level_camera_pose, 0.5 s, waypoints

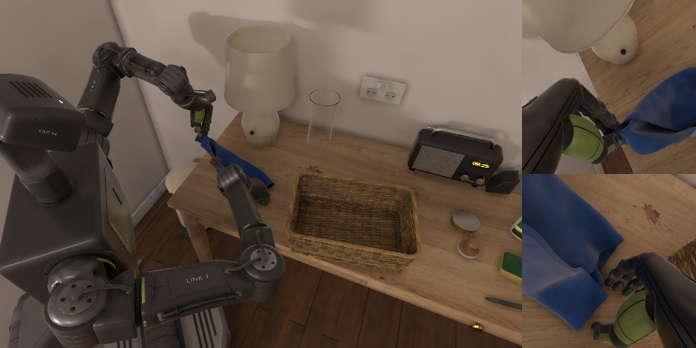R -60 836 645, -17 99 -2, 74 14 66, 52, tips 15 13 124, 21 80 125, 4 80 125, -13 81 122, -28 82 109. L -198 636 775, -8 98 -18, -41 -20 -89, 0, tips 15 -32 124, 21 -48 125, 5 -47 125, -13 -47 122, -28 -49 109. Camera 863, -2 73 68, 100 3 0
R485709411483599498574514566052t500500500i500500500m500500500r500500500l500500500 L450659444492598482459480411000t500500500i500500500m500500500r500500500l500500500

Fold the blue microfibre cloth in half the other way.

R478709409483599498574514566052 L451659444492598482459480411000t505459480i497523487m500511493l500499500
